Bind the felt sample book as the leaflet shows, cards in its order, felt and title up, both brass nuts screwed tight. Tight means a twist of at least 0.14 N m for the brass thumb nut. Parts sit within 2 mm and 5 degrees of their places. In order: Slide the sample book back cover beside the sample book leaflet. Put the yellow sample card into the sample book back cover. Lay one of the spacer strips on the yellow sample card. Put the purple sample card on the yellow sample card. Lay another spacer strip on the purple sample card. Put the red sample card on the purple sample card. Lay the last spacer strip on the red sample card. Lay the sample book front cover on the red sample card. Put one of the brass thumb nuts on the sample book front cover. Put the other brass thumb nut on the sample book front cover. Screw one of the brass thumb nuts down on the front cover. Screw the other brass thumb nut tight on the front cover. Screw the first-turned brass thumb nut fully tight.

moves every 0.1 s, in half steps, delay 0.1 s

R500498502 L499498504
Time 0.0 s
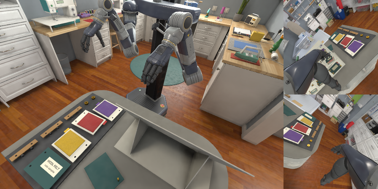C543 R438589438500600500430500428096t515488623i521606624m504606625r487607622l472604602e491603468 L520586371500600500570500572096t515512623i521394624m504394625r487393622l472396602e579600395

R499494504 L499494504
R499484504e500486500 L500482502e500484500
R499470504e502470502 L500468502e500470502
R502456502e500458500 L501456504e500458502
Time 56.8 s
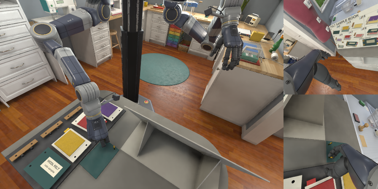C543 R467643328491597524533526409040t515519624i524574625m506575625r490540566l479539560e407558388 L592572380500600500493500600096t515512623i521394624m504394625r487393622l472396602e616575455

R530498548500530500500 L448562476500518502500e475542493
R534496555500522500500 L448564476500518502500e473540493
R535498562500514498500 L448564476498518500500
R535498564502508498500 L447562478498520500500
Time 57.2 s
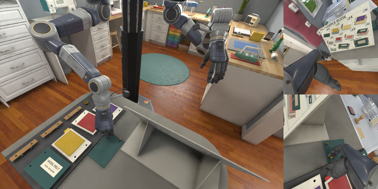C543 R473643338495597525518525405040t515519624i524574625m506575625r490540566l479539560e407557388 L582584375500600501505499600096t515512623i521394624m504394625r487393622l472396602e612581454

R536500566502506500500 L450562476500520500500
R539500564500506500500e514506492 L452562475500518500500e465538489
R541500565500506500500e518508491 L450562474498518500500e465536489
R543500565e522514490 L448562476498518500500e471530492
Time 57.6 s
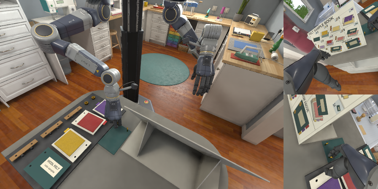C543 R482643353497597525512525404040t515519624i524574625m506575625r490540566l479539560e409559387 L570600369500600500522500598096t515512623i521394624m504394625r487393622l472396602e604591452

R542502567502504500500e524518490 L446562475500518500500e474522489
R542500567500506500500e529518489 L446562474500518500500e476518487
R540500567500506500500m500499500 L448562474498518500500e478516488
R538500566500504500500 L451562477498516500500
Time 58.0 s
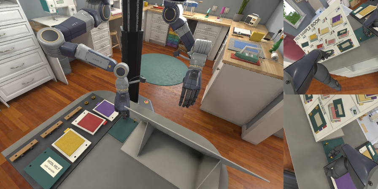C543 R490643366498597525509525404040t515519624i524574625m506575625r490540566l479539560e413562385 L560612363500600501533499594096t515512623i521394624m504394625r487393622l472396602e600595450

R537500564 L457558478498514500500
R536498558502502500500 L463554481500514502500
R531498551 L467552482500512502500
R528498548500502500500e534514492 L470554484498510500500
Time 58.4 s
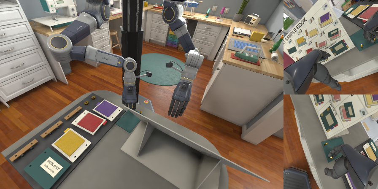C543 R499643380498597526507526404040t515519624i524574625m506574625r490540566l479539560e422568384 L550626358500600501544499590096t515512623i521394624m504394625r487393622l472396602e594598447

R526500544e534512492 L474552487498508500500
R526500544e534514494 L476546487498508500500
R525500541 L480542488500508500500
R522500537 L484538489500506500500
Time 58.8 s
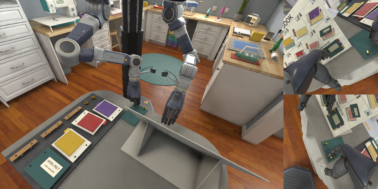C543 R504643388498597526506526404040t515519624i524574625m506574625r490540566l479539560e427570382 L545636355500600500550500587096t515512623i521394624m504394625r487393622l472396602e592600446

R515500529 L489528494
R510498520 L490518498498502500500
R506498511
hold
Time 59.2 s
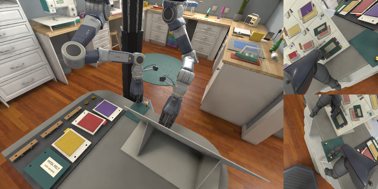C543 R507643393498597526506526404040t515519624i524575625m506574625r490540566l479539560e433573382 L543642353500600500552500586096t515512623i521394624m504394625r487393622l472396602e590600444

hold
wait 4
L499498504
hold
L500498502
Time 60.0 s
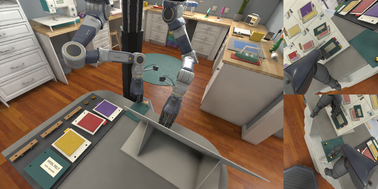C543 R507643393498597526506526404040t515519624i524575625m506574625r490540566l479539560e433573382 L543642353500600500552500586096t515512623i521394624m504394625r487393622l472396602e590601445

hold
R498498500 L498498500
R498496489 L493502495
R499490482 L488506486
R499468484e496478491 L485506483
R494446487498502500500e494470489 L483500483
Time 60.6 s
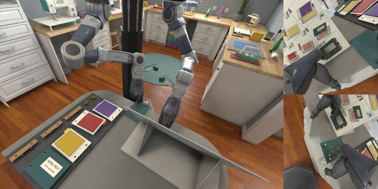C543 R507642390498597526506526404040t515519624i524575625m506574625r490540566l479539560e432571382 L541642351500600500552500586096t515512623i521395624m504394625r487393622l472396602e589600442

R474446475494510501500e476470496 L483500481
R451460456491518502500e457474504 L484500479
R434478439487524502500e445478510 L483498481m500499500
R426490431485528503500e442482514 L485498485
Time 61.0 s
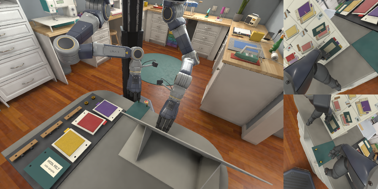C543 R500632383500598521497521402040t515519624i524575625m506574625r490540566l479539560e423565382 L538643347500600500552500586096t515512623i521394624m504394625r488394622l472396602e588598436

R424494429483530503500e446484518 L490498490
R424494431483530503500e449484521 L497498495500500502500
R423494433485528503500e453486522
R424496431485526503500e456486520 L502498502
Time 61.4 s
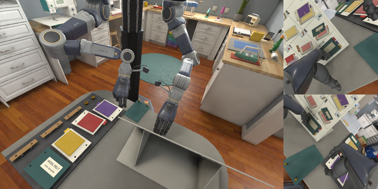C543 R486631368501599510478510403040t515519624i524575625m506574625r490540566l479539560e414563385 L536642344500600500552500586096t515512623i521394624m504394625r488394622l472396602e587597435

R424498429487522504500e457486522 L504488511500506500500r500499500
R424500431491518502500e459486525 L506478520500512500500
R422500430494514501500e461484525 L508470534500522498500
R422502428496512501500e465484524 L508468544501528496500
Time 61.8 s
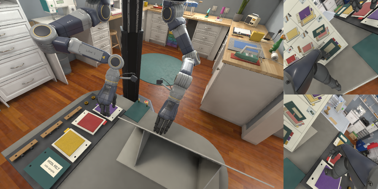C543 R467631350500600501460501408040t515519624i524575625m506574625r490540566l479539560e402559392 L537640347500600500557500582096t515512623i521394624m504394625r487393622l472396602e590597437

R422504426498510502500e472486521 L498474542503532494500
R422506426498508500500e479490516 L489486537503534493500
R422508426498508500500e483494513 L484494532504534491500
R424508429500508500500e491496506 L482494531504532491500
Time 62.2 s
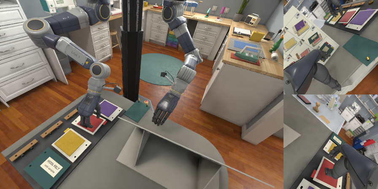C543 R452632336500600500454500411040t515519624i524575625m506574625r490540566l479539560e398556395 L537635355504600501573497568096t515512623i521394624m504394625r487393622l472396602e592595437

R426508431500506500500e495498503 L482496531504532491500e508482481
R431508436498506500500e502500498 L482498533504534491500
R448512453498506500500 L482496531504534491500
R471518472 L482498531503534493500
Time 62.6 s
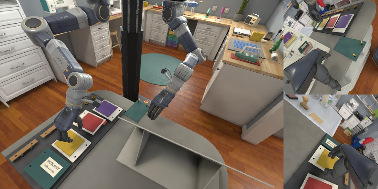C543 R436634320500600501450501414040t515519624i524575625m506574625r490540566l479539560e396555396 L533635361512599501587489548096t515512623i521394624m504394625r487393622l472396602e594591434

R488514490 L482498533504534491500
R498506500 L482496533504532491500
R500502502 L480496533504532491500
L482496531504534491500
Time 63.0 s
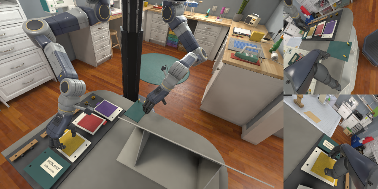C543 R431637316501600500449501414040t515519624i524575625m506574625r490540566l479539560e397557396 L528634368520598500596481521096t515512623i521394624m504394625r487393622l472396602e593588429

R501500504 L482496531504534491500
L482498533504532491500
L482498533503532493500
L484496532503530493500e492486476
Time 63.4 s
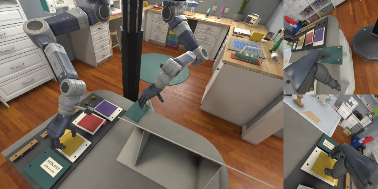C543 R431638316501600500449500414040t515519624i524575625m506574625r490540566l479539560e397558396 L524634375526596497596473496096t515512623i521394624m504394625r487393622l472396602e591586425

L487498526501526492500e494486478
L490500519501520494500
L494504511
L499504504500502500500
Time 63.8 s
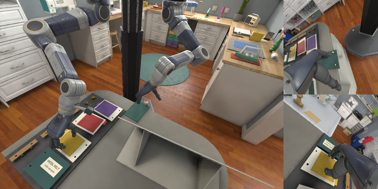C543 R431638316501600500449500414040t515519624i524575625m506574625r490540566l479539560e397558396 L522633379530595493593469480096t515512623i521394624m504394625r487393622l472396602e590584422

L502504502
L502504502500500500500
hold
hold
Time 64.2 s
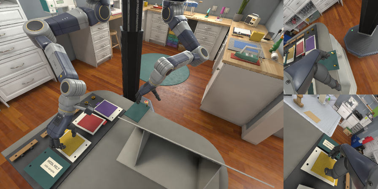C543 R431637316500600500449500414040t515519624i524575625m506574625r490540566l479539560e397558396 L522635379530595493593469478096t515512623i521394624m504394625r487393622l472396602e589584422

hold
L502504502t500492501i500508501m500509500r500509500l500506503
L504512503t500489501i500512501m500512500r500512500l500509505
L506520503t500487501i500513501m500512500r500511500
L506524503t500488500i500511500m500512500r500511500l501506503
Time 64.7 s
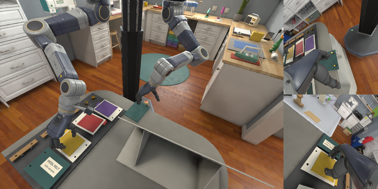C543 R431638316501600500449500414040t515519624i524575625m506574625r490540566l479539560e397558396 L522636379530595493593469478088t515505624i521403626m504401625r488401622l472401605e589585422

L504524503t500488500i500511500m500512500r500512500l501509503
L502522500t500488500i500510500m500512500r500511500l501510502
L502516500t500488500i500511500m500512500r500512500l500510501
L502512502t500497500i500502500m500501500r500507500l500507500
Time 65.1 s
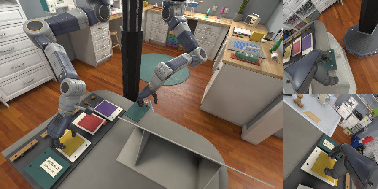C543 R431638316501600500449500414040t515519624i524575625m506574625r490540566l479539560e397558396 L522642379530595493593469479056t515489624i521418626m504418625r488416622l473414609e589587424

L508506500t501483498i500509499m500504499r500506500l500507500
L517500497500502500500t500498500i500504500m500504500r500504500l500505500
L528498491500504500500t500498500m500505500l500504500
L537498485500508500500t500494500i500504500m500502500
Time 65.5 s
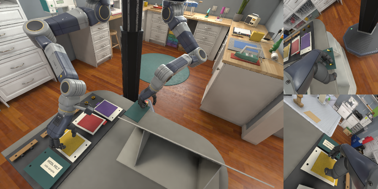C543 R431638316501600500449500414040t515519624i524575625m506574625r490540566l479539560e397558396 L525643379530595493592469477039t516478624i521426625m504424625r488424622l473422609e590587425

L543498480500512500500t500501500i500501500m500501500
L542498473498518498500
L537498468498524498500i500498500e502474478
L531496465499528496500
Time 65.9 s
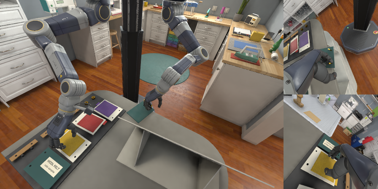C543 R431637316500600500449500414040t515519624i524575625m506574625r490540566l479539560e397558396 L533643373530595489589468468039t515479624i521427626m504425625r488425622l473423609e591583423

L525498464497532495500
L519498465495536495500
L514498468495538495500
L510498469497536495500
